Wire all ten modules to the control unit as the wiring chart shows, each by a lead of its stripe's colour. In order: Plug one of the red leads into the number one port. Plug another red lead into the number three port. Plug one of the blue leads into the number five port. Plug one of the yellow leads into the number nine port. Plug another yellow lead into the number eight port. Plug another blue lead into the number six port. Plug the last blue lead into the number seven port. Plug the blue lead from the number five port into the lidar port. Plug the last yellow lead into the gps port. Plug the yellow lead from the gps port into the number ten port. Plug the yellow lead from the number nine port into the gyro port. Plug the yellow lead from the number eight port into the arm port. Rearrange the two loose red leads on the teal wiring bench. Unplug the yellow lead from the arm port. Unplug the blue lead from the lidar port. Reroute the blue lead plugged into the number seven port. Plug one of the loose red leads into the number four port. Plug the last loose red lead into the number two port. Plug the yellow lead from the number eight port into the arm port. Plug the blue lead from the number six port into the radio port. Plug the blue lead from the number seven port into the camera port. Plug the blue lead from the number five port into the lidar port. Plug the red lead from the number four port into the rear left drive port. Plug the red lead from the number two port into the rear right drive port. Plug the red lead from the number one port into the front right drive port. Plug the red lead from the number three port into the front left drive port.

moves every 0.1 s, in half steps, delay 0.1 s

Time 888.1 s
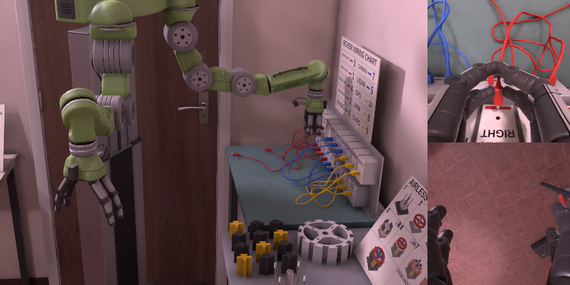C522 R425658530496600500594504466126t518426647i518574647m482574647r482426647e425623603 L600699767499600500482500598000t519501646i518495647m482489646r482512646e525639748

L508498502500500502500
L510498502500500504500
L512498502
L512498502
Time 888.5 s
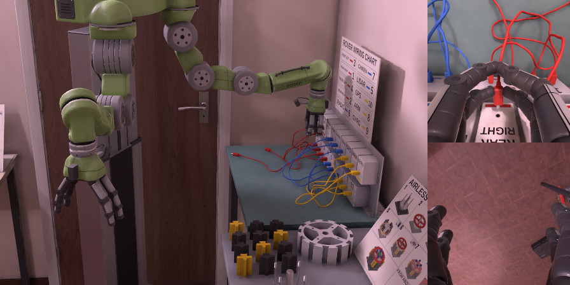C522 R425658530496600500594504466126t518426647i518574647m482574647r482426647e425623603 L602699767497600500482499598000t519501646i518495647m482489646r482512646e529637748

L510496502500502500500
L504498502
L500498502500500500500
hold
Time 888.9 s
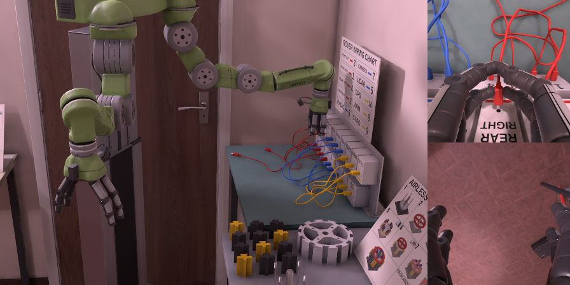C522 R425658530496600500594504466126t518426647i518574647m482574647r482426647e425623603 L604699767497600500482499598000t519501646i518495647m482489646r482512646e531635749

hold
hold
hold
L498498500
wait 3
L500498500t500477485i500537474m500535479r500465479
L502498502t500473481i500541468m500539474r500461474
